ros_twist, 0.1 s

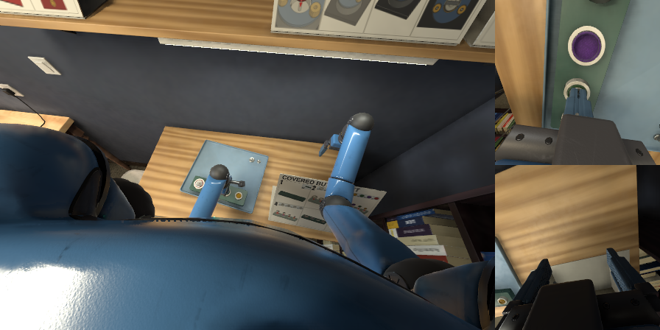R 575 -277 211, 0 0 -100, 0 -100 0, 94. L 326 191 60, 0 0 -100, 100 -5 0, 2. Base. Camera 91 16 891, 44 11 -89, 25 -97 0

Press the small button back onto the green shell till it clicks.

right_twist: {linear: {x: 0.000, y: 0.000, z: 0.000}, angular: {x: 0.00, y: 0.00, z: 0.00}}
right_gripper: {position: 0.094}
left_twist: {linear: {x: -0.001, y: 0.000, z: 0.012}, angular: {x: 0.00, y: 0.00, z: 0.00}}
left_gripper: {position: 0.000}
cmd_vel: {linear: {x: 0.000, y: 0.000}, angular: {z: 0.00}}
